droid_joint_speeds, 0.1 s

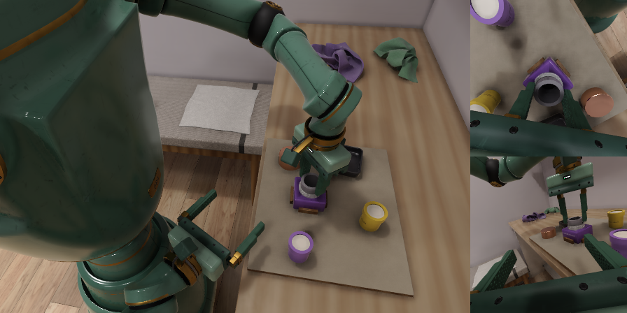R joints 28 47 -91 117 -94 -37 -42, 304 -15 75, 53 84 0, 84 -53 0, 110. L joints 70 24 -78 98 103 -114 142, 457 78 75, 0 0 -100, -56 83 0, 44. Torso joints 313. Base. Camera 369 -338 601, -11 66 -74, 99 13 -4

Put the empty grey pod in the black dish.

[0.00, 0.00, 0.00, 0.00, 0.00, 0.00, 0.00, 0.00, 0.08, 0.02, 0.00, 0.04, 0.10, -0.04, 0.04, 0.69, 0.000, 0.000, 0.000, 0.00]
